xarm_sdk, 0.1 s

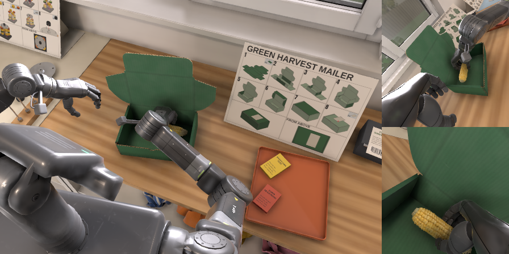R 517 30 800, 8 1 -100, 100 5 8, 34, tips 15 20 125, 21 69 125, 4 69 125, -12 69 122, -28 66 109. L 443 239 952, 6 -7 -100, -65 75 -9, 50, tips 15 -14 124, 21 -80 126, 4 -79 125, -13 -80 121, -28 -82 110. Base. Camera -73 -234 1728, 55 14 -83, 21 -98 -3
right.set_servo_cartesian([517.1, 30.3, 799.6, 175.3, -0.1, 92.8])
right.set_gripper_position(303)
right.move_thumb(15.1, 20.1, 124.5)
right.move_index(21.2, 69.3, 125.5)
right.move_middle(4.4, 69.4, 124.5)
right.move_ring(-12.1, 68.8, 121.8)
right.move_little(-27.6, 66.1, 109.1)
left.set_servo_cartesian([443.3, 238.9, 951.6, -174.9, 0.1, -138.9])
left.set_gripper_position(445)
left.move_thumb(14.8, -14.2, 124.4)
left.move_index(20.9, -79.5, 125.5)
left.move_middle(4.1, -79.3, 125.5)
left.move_ring(-12.5, -79.8, 121.4)
left.move_little(-27.8, -82.2, 109.7)
base.move(0.0, 0.0, 0.0)

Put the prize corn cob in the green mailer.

right.set_servo_cartesian([516.3, 29.5, 790.6, 175.1, -0.1, 92.8])
right.set_gripper_position(174)
right.move_thumb(15.1, 42.5, 119.4)
right.move_index(21.0, 57.1, 122.3)
right.move_middle(4.5, 63.4, 122.2)
right.move_ring(-12.4, 65.3, 121.0)
right.move_little(-27.6, 65.9, 109.1)
left.set_servo_cartesian([443.4, 239.1, 951.4, -174.9, 0.2, -138.9])
left.move_thumb(14.7, -14.3, 124.4)
left.move_middle(4.1, -79.5, 125.5)
left.move_little(-28.2, -82.0, 109.5)
base.move(0.0, 0.1, 0.0)
